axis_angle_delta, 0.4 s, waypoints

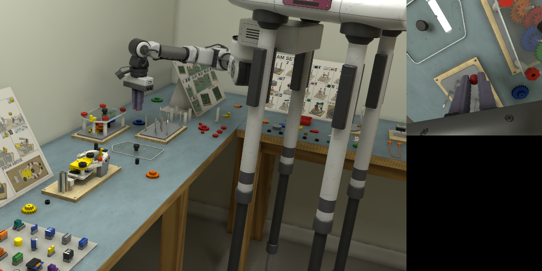R 655 83 130, 0 0 -100, 100 0 0, 13. Base. Camera -516 1405 661, 51 -79 -34, -82 -57 9

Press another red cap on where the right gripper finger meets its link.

position: -6.8 13.8 0.7; rotation: 0.90 0.37 0.22 0.3; gripper: 0.0
base: 0.0 0.0 0.0
